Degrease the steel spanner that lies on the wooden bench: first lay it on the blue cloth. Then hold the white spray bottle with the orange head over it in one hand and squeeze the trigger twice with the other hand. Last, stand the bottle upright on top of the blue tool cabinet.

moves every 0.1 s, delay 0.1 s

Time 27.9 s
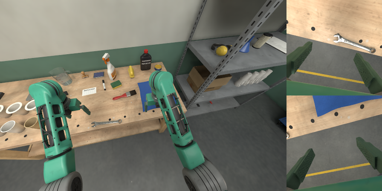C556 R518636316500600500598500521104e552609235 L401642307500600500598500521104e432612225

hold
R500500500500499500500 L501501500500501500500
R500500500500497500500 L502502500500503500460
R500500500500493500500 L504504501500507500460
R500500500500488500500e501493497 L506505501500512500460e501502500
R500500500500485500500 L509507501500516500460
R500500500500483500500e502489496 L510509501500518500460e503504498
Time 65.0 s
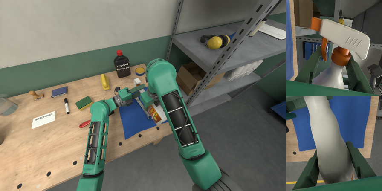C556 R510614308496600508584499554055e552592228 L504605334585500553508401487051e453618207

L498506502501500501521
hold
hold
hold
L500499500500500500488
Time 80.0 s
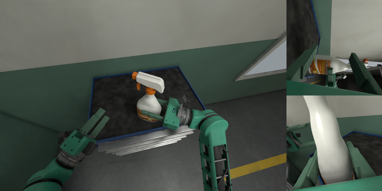C556 R500589298406508534535500594055e569626192 L464587288546500589514401492077e460620147

B511497495
B506498497
hold
hold
hold
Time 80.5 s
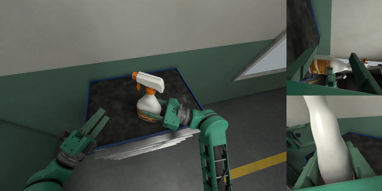C556 R500589298406508534535500594055e569626192 L464587288546500589514401492077e460620147

hold
hold
R499500507
R497503515
R495506525
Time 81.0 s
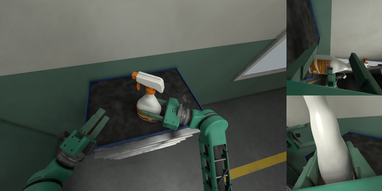C556 R500589299406508534535500594055e569626193 L464587288546500589514401492077e460620147

R494510531
R495517529
R496523522
R498524512
R499521506
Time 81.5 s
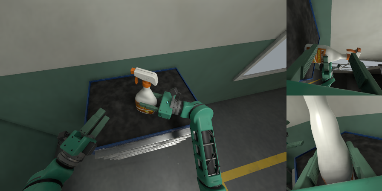C556 R497597311406508534534500594055e568627203 L464587288546500589514401492077e460620147

R500516502
R500512501
R501507501
R500504501
hold
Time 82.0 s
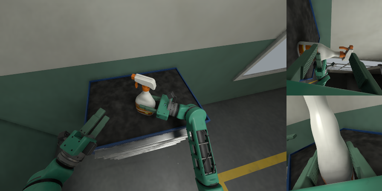C556 R497605313406508534535500594055e568628202 L464587288546500589514401492077e460620147

hold
R500505500500500499531
hold
hold
hold
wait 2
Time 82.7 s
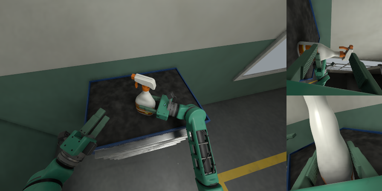C556 R497606313407508534535500594062e568628202 L464587288546500589514401492077e460620147

hold
hold
R501500499
R506499498
R514498495
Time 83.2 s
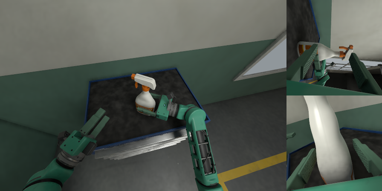C556 R497606313407509534535500594086e568628201 L464587288546500589514401492077e460620147

R525496491
R533494487
R539490485
R541486485
R541480485
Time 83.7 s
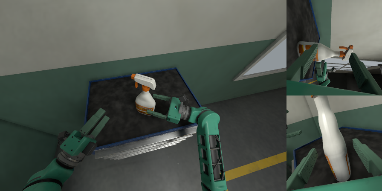C556 R511603308407509535535500594086e569628196 L464587288547500589514401492077e460620147

R539477485
R530481489
R520487493
R509493496
hold
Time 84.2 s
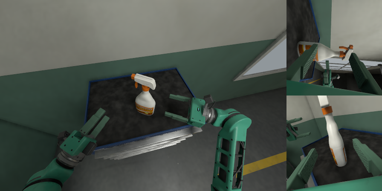C556 R528594302407509535535500594086e569627195 L464587288546500589514401492077e460620147

hold
hold
hold
hold
hold
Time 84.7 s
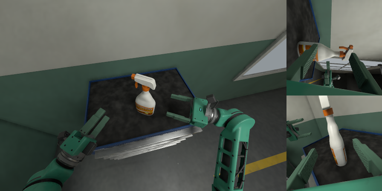C556 R528594301407509534535500594086e569627195 L464587288546500589514401492077e460620147

hold
hold
hold
